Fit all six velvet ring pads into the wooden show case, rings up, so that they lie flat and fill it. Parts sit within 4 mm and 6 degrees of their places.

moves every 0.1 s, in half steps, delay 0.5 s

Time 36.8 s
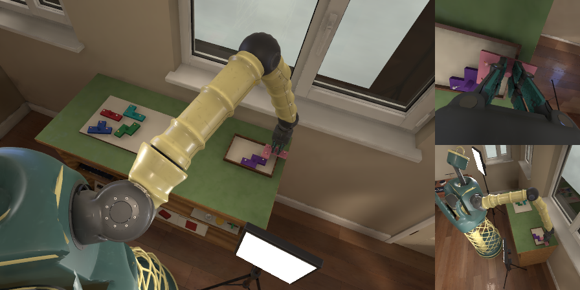C556 R586783438502600501591498458014e528621403

R450502559500490500500e461506531 B500500478
R446498560502490499500e461504531 B500500479
R444494559502490499500e461504531 B500500479
R444494555500492500500e464506527 B500500480
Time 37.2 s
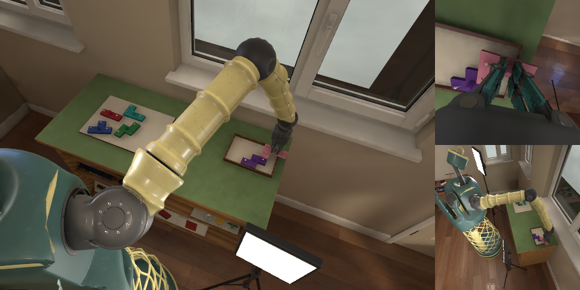C556 R585783438502600500591498459014e529624401

R448496553500492500500 B500500481
R452498552500492500500 B500500482
R455498548500492500500 B500500483
R460500546500492500500 B500500484
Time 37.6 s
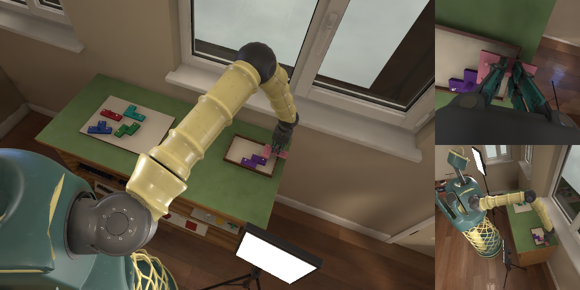C556 R586784439502600501591499460014e528626399

R463500543500494500500 B500500485
R462498541500494500500 B500500487
R464496538502494499500 B500500488
R467496535502494499500 B500500489
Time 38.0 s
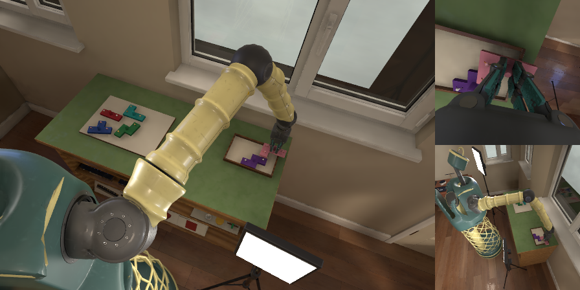C556 R584783440502600501592498460014e527627398

R471498531 B500500491
R474500527500496500500 B500500492
R475498525500496500500 B500500493
R478498522500496500500 B500500495
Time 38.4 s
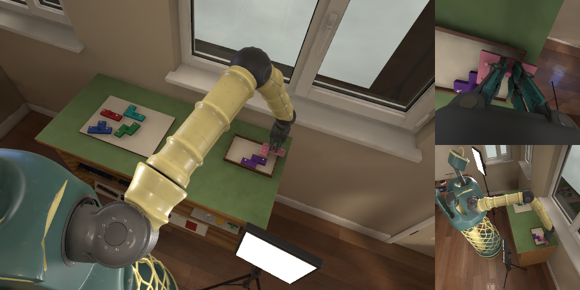C556 R583784441502600500592498461014e526629397

R483498516 B500500497
R486498512500498500500 B500500498
R488498509
R492498507
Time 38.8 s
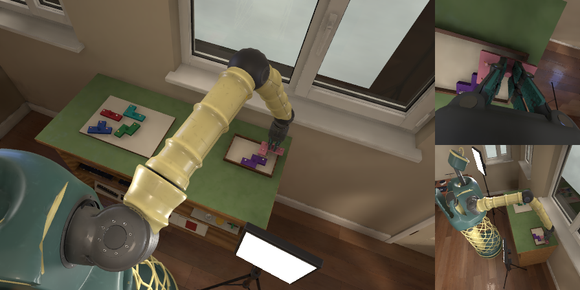C556 R582784443502600501592498461014e525629397

R493498505500498500500
R494498502
R496498501
hold
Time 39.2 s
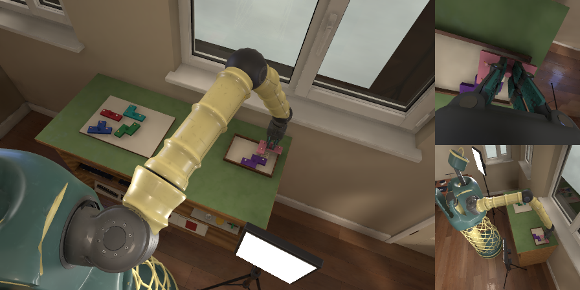C556 R580783445502600501593498462014e524630397

hold
R497500499
R492504501499500503500
R486508503
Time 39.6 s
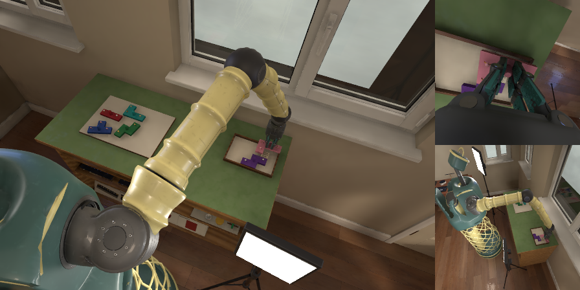C556 R579783446502600501593498463014e523630398

R489510504499500503500
R493508503
hold
R499500498
hold
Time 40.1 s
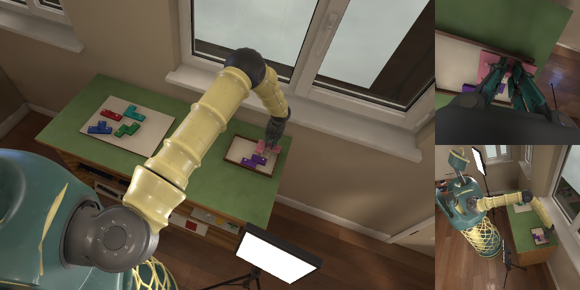C556 R578784446501600501593499463014e523630398

hold
hold
R498500501
R500504500
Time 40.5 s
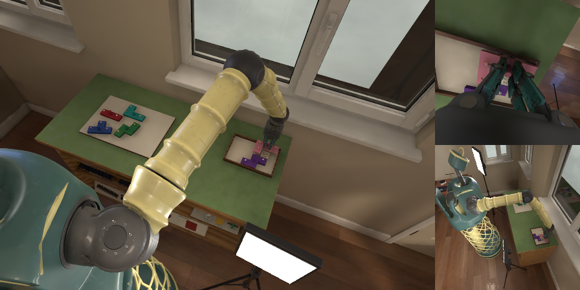C556 R577786447500600500593500463014e522632398

R500508500
R499510498
R499508498
R499508498
R500508500
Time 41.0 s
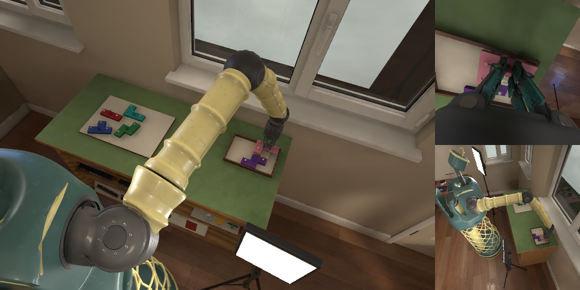C556 R577786447500600500593500463014e523632398

R502508499
R502508499
R502508499
R500506500
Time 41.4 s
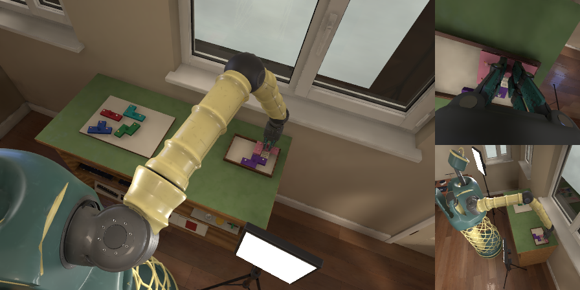C556 R577789447500600500593500463014e523634398

hold
hold
R499500498500500500516
hold
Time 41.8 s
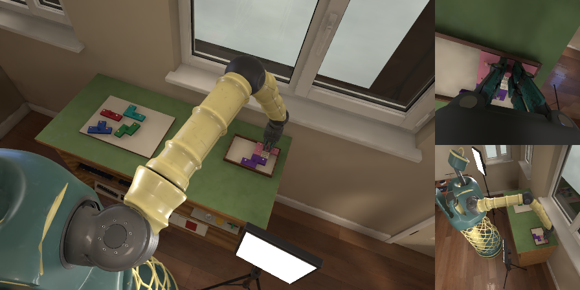C556 R578791447500600500593500463014e524636398

hold
R498498501
R498496501
R497484499
R497468499
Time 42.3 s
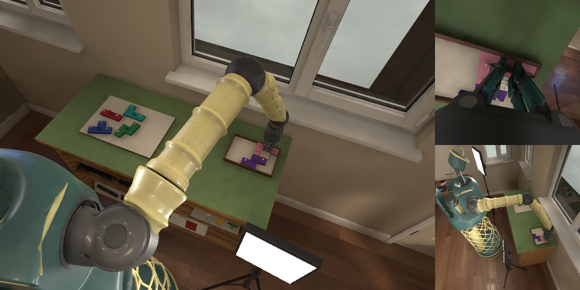C556 R578792447500600500593500463016e524637398

R492448501
R477434503
R442442506
R410460508500502500500
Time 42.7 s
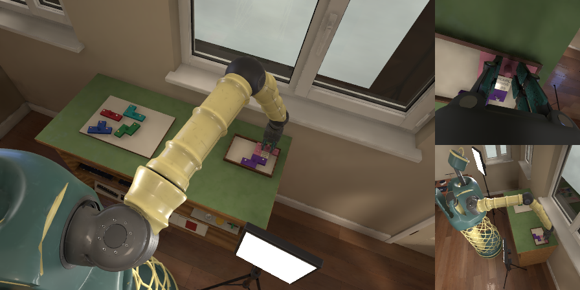C556 R578792447500600500593500463030e524637398

R393480513
R390494516498502501500e424476530
R387500515498504501500e420482532
R389502514
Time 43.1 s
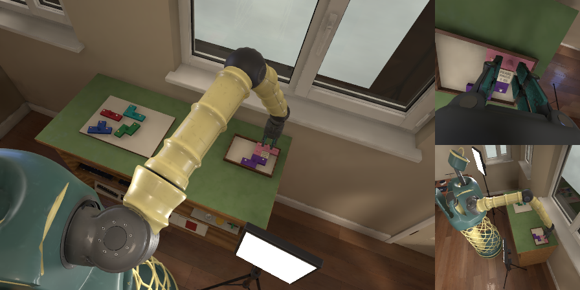C556 R576782447500600500593500463030e522627397

R387500513
R387500515500502500500
R386498516
R385498514498502501500
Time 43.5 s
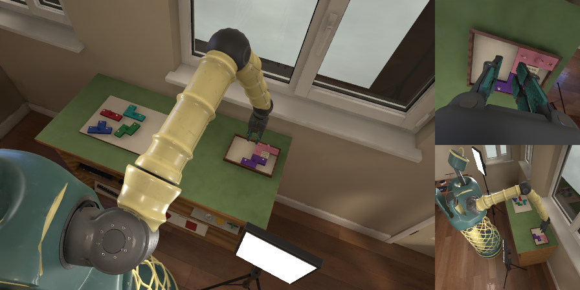C556 R554776449500600501592500462030e508618402

R387498513498504501500
R389498514
R391498513500502500500
R391498513501502502500
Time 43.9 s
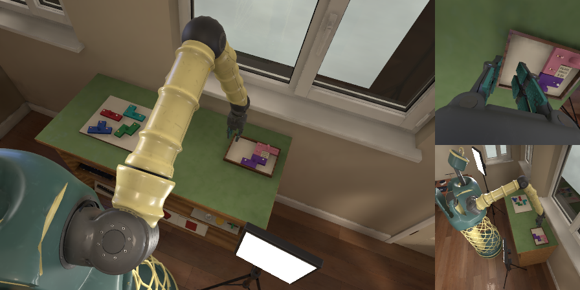C556 R530777452500600501592500460030e492614407

R393498513501502502500e418498505
R393500513500502500500e411500503
R390502511500502500500e412504501
R390502511500502500500
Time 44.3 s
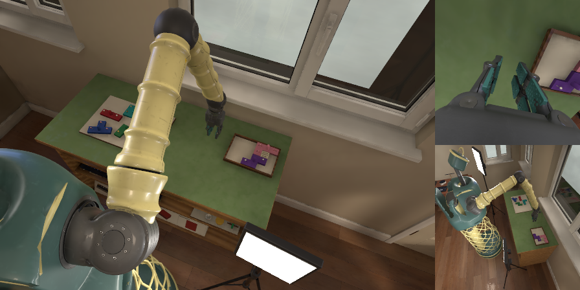C556 R505776455500600500591499458030e474611410

R389500512498502501500
R387496513501502502500e425500491
R389498512501502502500e449498492
R391502513500502500500e463502493
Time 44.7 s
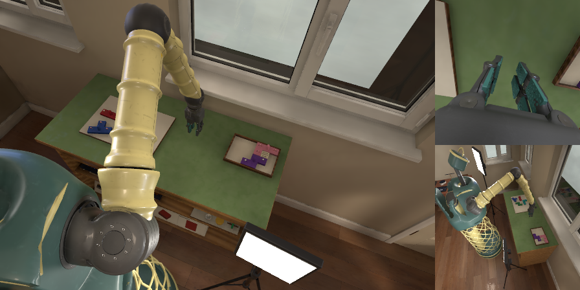C556 R481776458500600500590500457030e455611411

R391502513500502500500e465504494
R391498513e467502494
R387496515501504502500e467504494
R389498514e468510496
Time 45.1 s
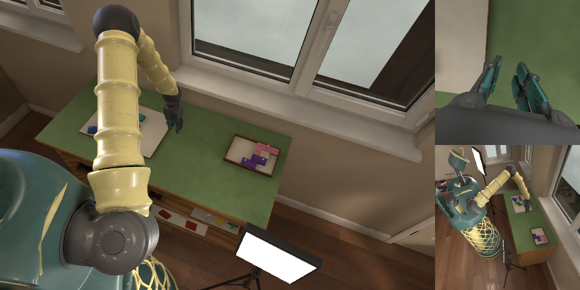C556 R456776461500600500589500455030e436611410

R391500513500502500500e471512497
R393500513500502500500e476516499
R403506511e482522503
R418514509501502502500e487526505
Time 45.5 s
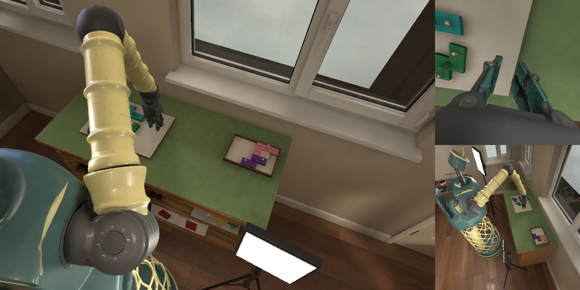C556 R432776464500600500589500454030e427612408

R445520507e497528510
R469524504e506526510
R490518502e513518510
R497510499e516508507
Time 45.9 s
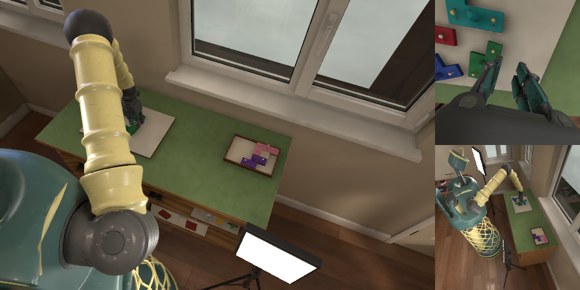C556 R408776467501600500588499452030e419615407

hold
hold
hold
hold
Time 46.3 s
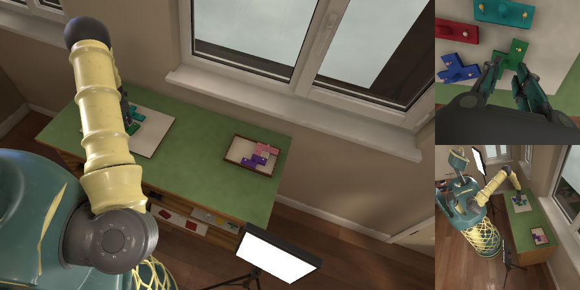C556 R394780468500600500587500451030e417621409

hold
hold
R502500499
hold
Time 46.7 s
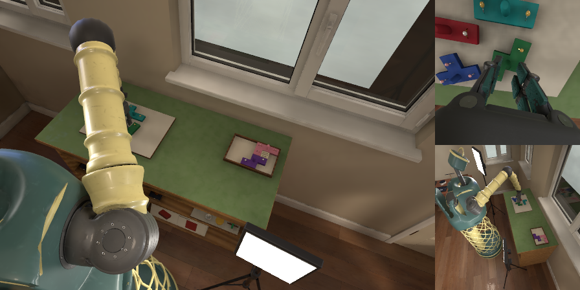C556 R394782468500600500587500451030e419622409

hold
R500500500
hold
R500502500
R500512500
R499522503e510522509
R499530503e519530514
R499532503e519532514
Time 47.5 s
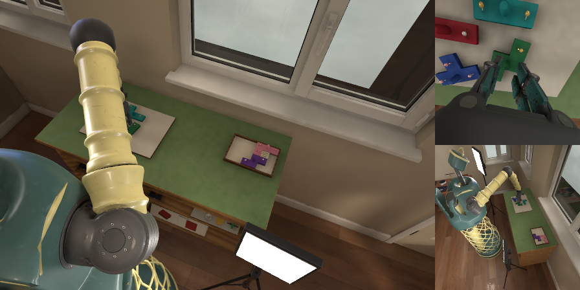C556 R394782468500600500587500451030e420622410

R497528499e514524509
R499516498e512518508
R500508500e513510506
Re512504504
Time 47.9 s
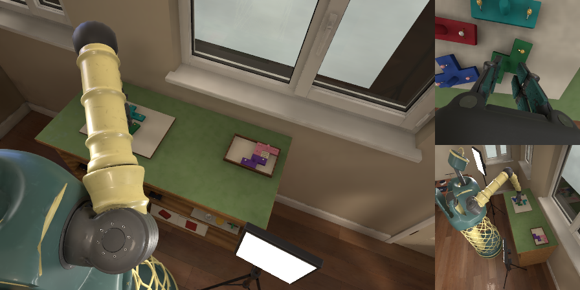C556 R394785469500600500587500451030e420624410

hold
hold
hold
R500498500500500500469
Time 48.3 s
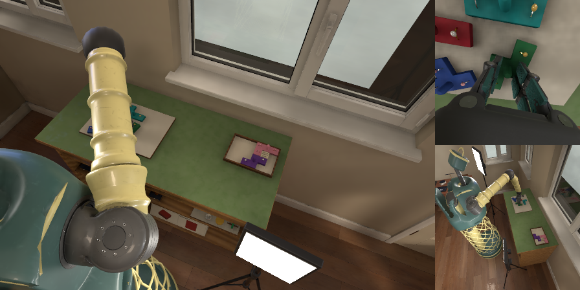C556 R394790469500600500587500451030e424630413

R500500500
hold
hold
hold
hold
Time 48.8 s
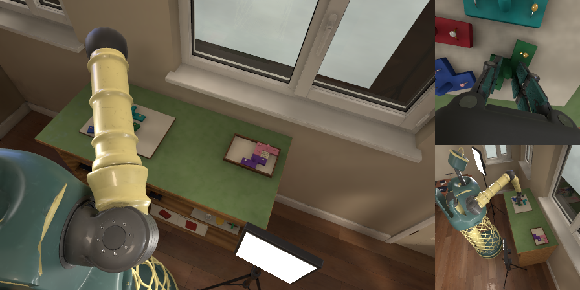C556 R394791469500600500587500451030e425630413

R500490500
R499476498e520482501
R504456499e529464497
R512438497e525450492
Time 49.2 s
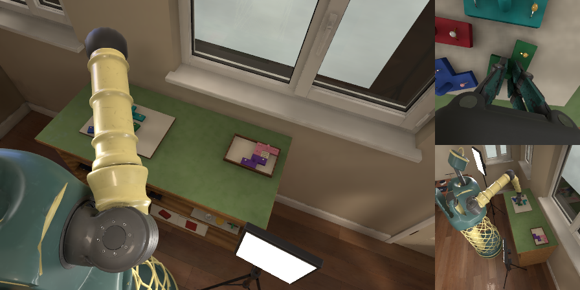C556 R394791469500600500587500451012e425630413

R529432493e532440489
R560440489497498499500
R587458485
R600480480498498501500
R605492477
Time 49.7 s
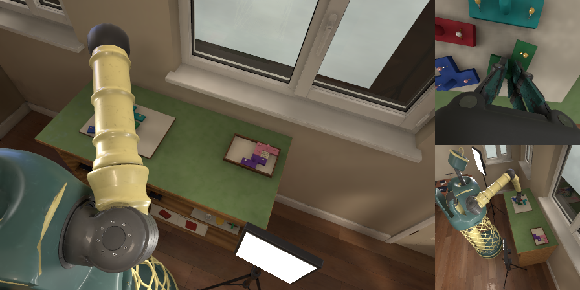C556 R394785469500600501587500451012e428626413

R605496477500498500500
R601498479500496500500
R600500480
R600502480499498498500
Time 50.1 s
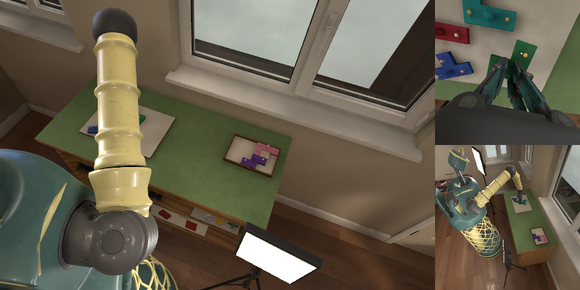C556 R406773466500600500588500452012e438613411

R603500478499498498500
R601500479500496500500
R601500479
R600500480499498498500
